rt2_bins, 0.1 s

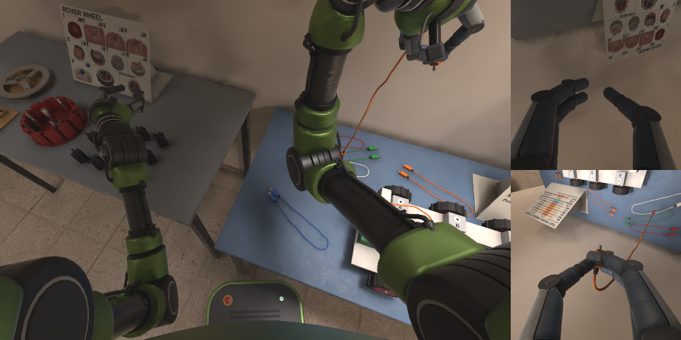R 468 -314 1392, 20 -62 -76, 22 78 -58, 0, tips 0 -9 144, 12 -4 141, -12 13 147. L 648 343 1154, 96 -3 -27, 14 90 40, 21, tips 0 20 145, 12 -18 146, -12 -19 147. Base. Head -1 60. Camera 101 -1 1647, 50 -1 -87, -3 -100 0

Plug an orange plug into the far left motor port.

0 128 128 132 128 124 129 255 128 125 130 128 130 130 128 131 130 128 128 128 128 128 128 213 128 128 128 128 128 128 128 128 128 128 128 128 128 128
